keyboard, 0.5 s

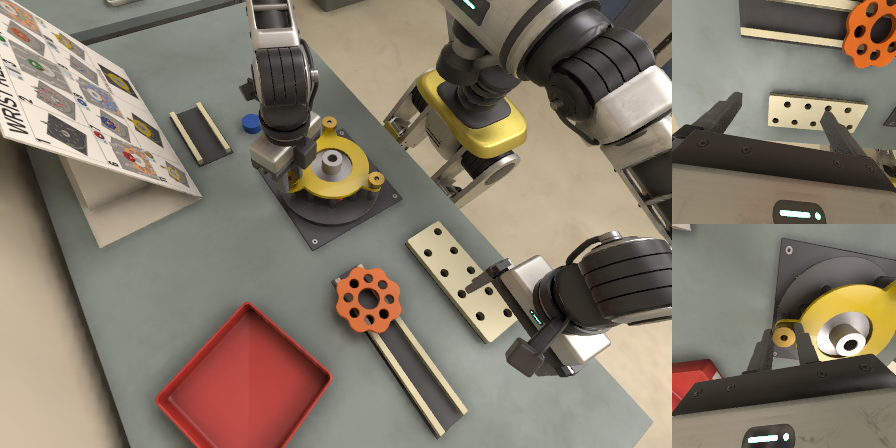R -41 479 330, 0 100 0, 57 0 82, 29. L 270 451 81, 0 100 0, -45 0 89, 110. Base. Camera 566, 7 89 45, 100 -8 0

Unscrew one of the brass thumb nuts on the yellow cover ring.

R> q60 x29
